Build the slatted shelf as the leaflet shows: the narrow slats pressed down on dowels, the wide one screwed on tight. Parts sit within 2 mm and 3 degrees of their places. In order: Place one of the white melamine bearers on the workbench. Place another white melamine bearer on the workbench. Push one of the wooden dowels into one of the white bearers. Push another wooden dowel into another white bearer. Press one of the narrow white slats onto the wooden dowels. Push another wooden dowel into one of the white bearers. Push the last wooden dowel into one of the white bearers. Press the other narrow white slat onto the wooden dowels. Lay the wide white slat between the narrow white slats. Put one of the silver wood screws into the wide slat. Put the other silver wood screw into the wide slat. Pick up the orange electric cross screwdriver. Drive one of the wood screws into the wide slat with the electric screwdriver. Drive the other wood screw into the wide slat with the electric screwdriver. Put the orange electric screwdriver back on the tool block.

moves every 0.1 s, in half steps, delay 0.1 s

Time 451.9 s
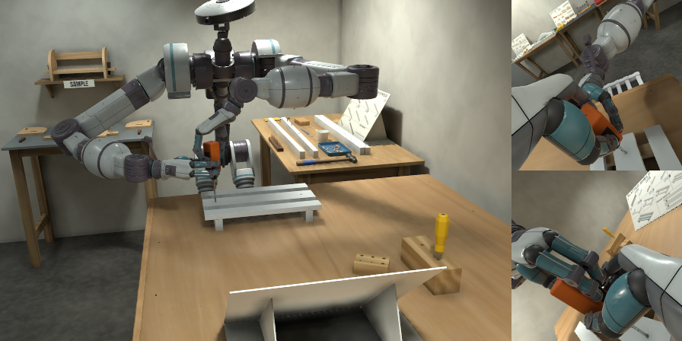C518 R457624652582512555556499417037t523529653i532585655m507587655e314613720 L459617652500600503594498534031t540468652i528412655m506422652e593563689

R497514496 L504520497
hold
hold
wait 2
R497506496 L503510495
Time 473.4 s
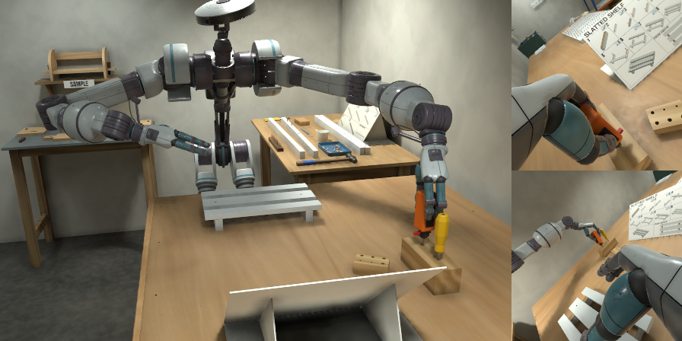C518 R444602645572542555560500420119t521486652i530629654m506630655e306586714 L610629554499600499508501600037t535469652i526408655m505414652e594569691

Lt497509500i501498500m500497502
L500502500t496497501i502505500m500501503
Lt496493501i502507500m500505503
Lm500504502
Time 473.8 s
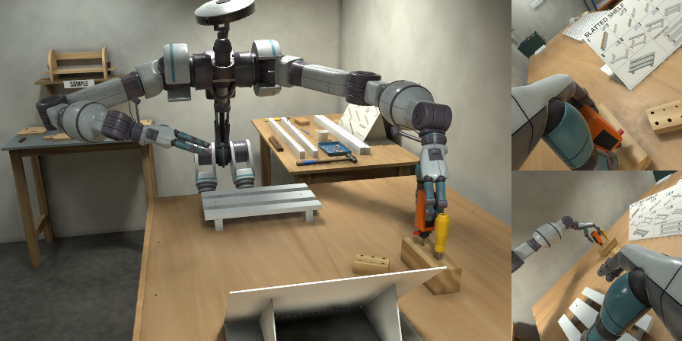C518 R444602645572542555560500420119t521486652i530629654m506630655e306586714 L610628554499600499508501600066t529490653i528400654m506407652e594569691

Lt499496500
hold
hold
hold
L500494500
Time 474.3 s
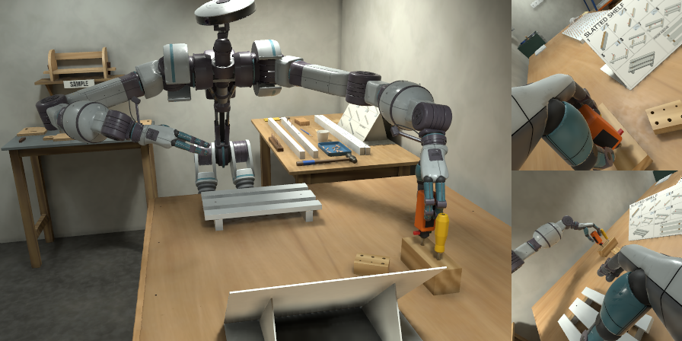C518 R444602645572542555560500420119t521486652i530629654m506630655e306586714 L610629554499600499508501600055t527483653i529403654m506411654e594569691

L499486502e506486506
L500474500
L502464501
L500452500
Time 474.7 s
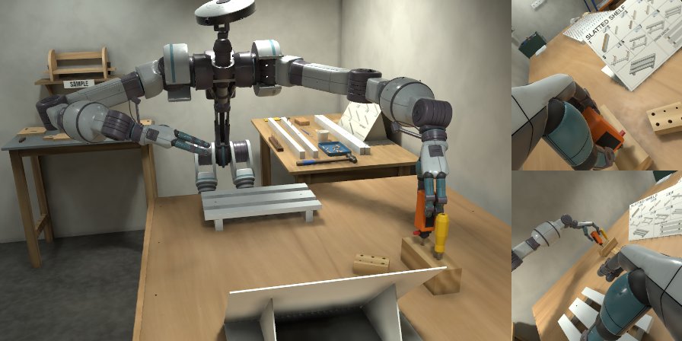C518 R444602645572542555560500420119t521486652i530629654m506630655e306586714 L610625554499600499508501600055t527483653i529403654m506411654e595567691

L500442500t499500500
L499440502
L500440504
L498438512
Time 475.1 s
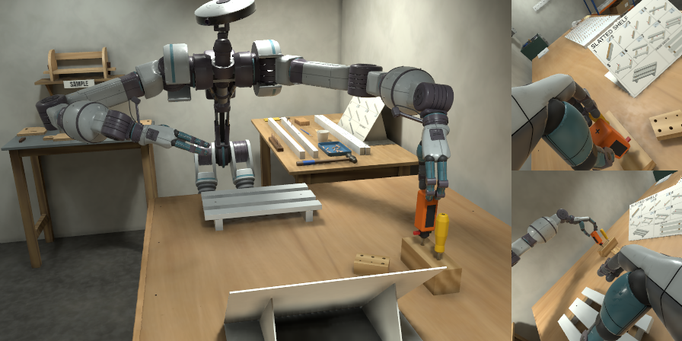C518 R444602645572542555560500420119t521486652i530629654m506630655e306586714 L610613554499600499508501600055t526483653i529403654m506411654e596562691

L498440521e527466526
L498460517
L500486509500500500500
hold
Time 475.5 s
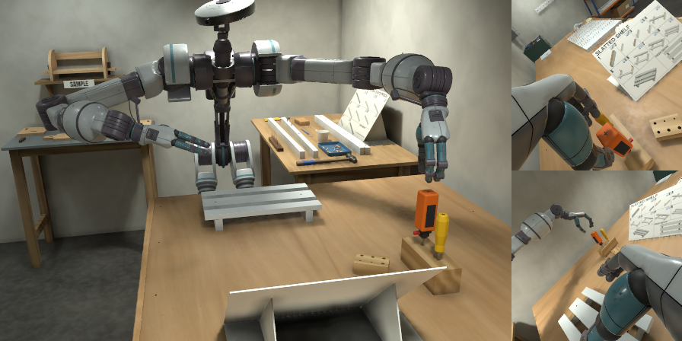C518 R444602645572542555561500420119t521486652i530629654m506630655e306586713 L610603558499600499508501600055t526483653i529403654m506411654e600556695

hold
hold
hold
L498496517t495500500i500498500m500490500
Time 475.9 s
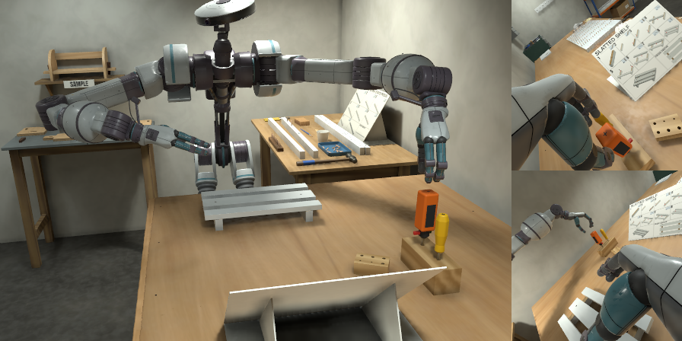C518 R444602645572542555560500420119t521486652i530629654m506630655e306586714 L610604557499600499508501600055t526483653i529403654m506411654e600556695

L496494537500502500500t495504500i500494500m500486500
L498488555500506500500t496507500i500491500m500485500
L497484569500506500500t499510500i500489500m500488500
L497484582499506502500t499511500i500489500m500489500
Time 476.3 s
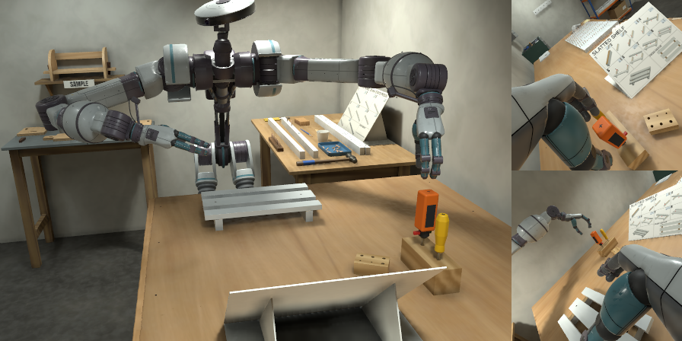C518 R444602645572542555560500420119t521486652i530629654m506630655e306586714 L609602565500600499510501599070t522487653i529396654m506397655e607556702

L495486590501508503500t500512500i500489500m500489500e560494588
L494486596501510503500t500512500i500489500m500489500
L493482598502510501500t500512500i500489500m500489500
L494490596502508501500t500511500i500491501m500489500
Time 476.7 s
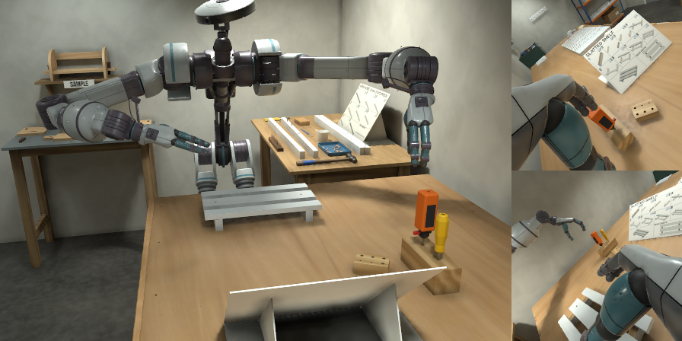C518 R444602645572542555560500420119t521486652i530629654m506630655e306585714 L608599584500600498516502599100t521502653i529382654m506382655e619555721

L496486588501508503500t500510499i500491499m500489500e537496579
L497490578503506504500
L498490567504506502500
L497488553
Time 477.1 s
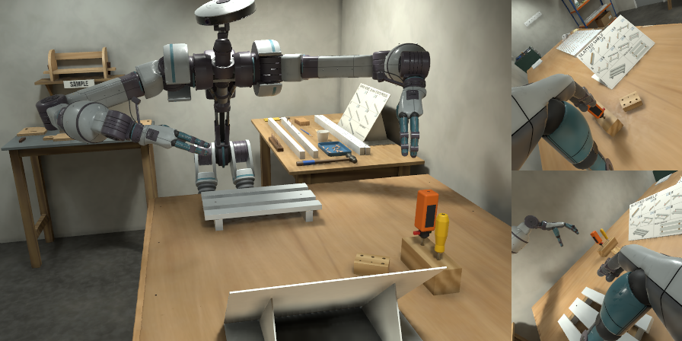C518 R444602645572542555560500420119t521486652i530629654m506630655e306586714 L607596602500600498520502598119t521513652i530371654m506370655e628555738

L498492538502504501500
L499496520
L499500506
hold
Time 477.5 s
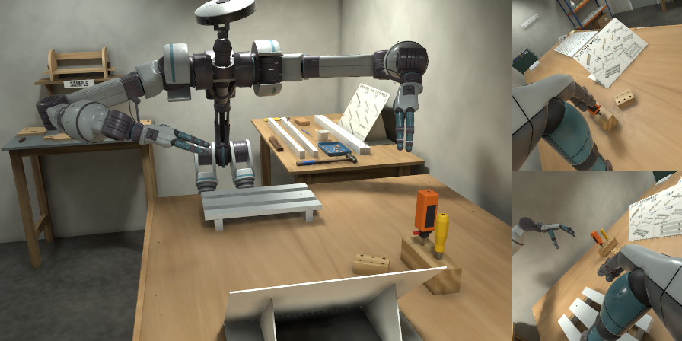C518 R444602645572542555560500420119t521486652i530629654m506630655e306586714 L607595609499600498523502597119t521514652i530371654m506370655e630555745

hold
hold
hold
hold
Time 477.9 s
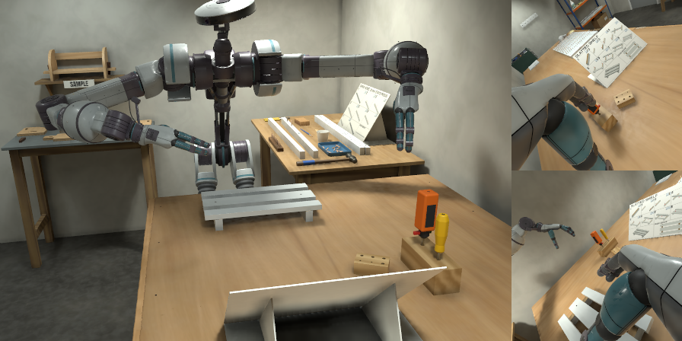C518 R444602645572542555560500420119t521486652i530629654m506630655e306586714 L607595609499600499523501597119t521514652i530371654m506370655e630555745

hold
hold
hold
hold
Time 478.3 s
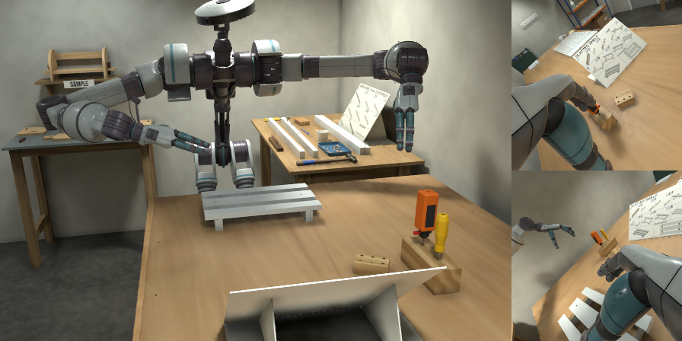C518 R444602645572542555560500420119t521486652i530629654m506630655e306586714 L607595609499600499523501597119t521514652i530371654m506370655e630555745

hold
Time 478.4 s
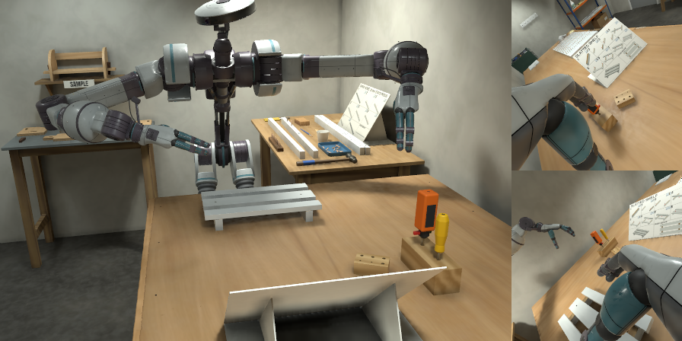C518 R444602645572542555560500420119t521486652i530629654m506630655e306586714 L607595609499600499523501597119t521514652i530371654m506370655e630555745

hold
hold
hold
hold
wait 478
done
